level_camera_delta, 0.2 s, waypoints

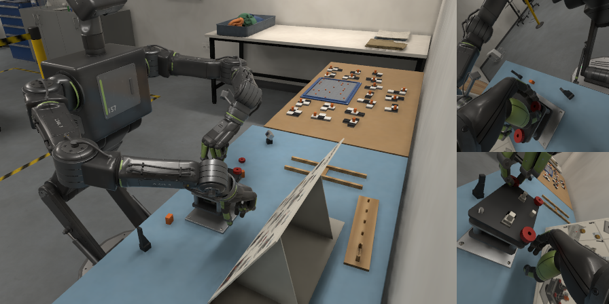R 6 615 722, 0 100 0, 58 0 81, 29, tips 15 25 125, 24 69 126, 6 69 126, -10 40 66, -21 39 60. L -47 540 886, 0 100 0, 85 0 53, 18, tips 15 -30 124, 24 -63 125, 6 -64 125, -10 -43 55, -22 -42 51. Base. Camera 673, -1 50 87, 100 2 0

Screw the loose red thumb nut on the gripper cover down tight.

R500500500500501500500t500500500i500500500m500500500r500500500l499500500 L500500500500500500510t500505500i500495500m500496500r500500500l500500500 B500500500
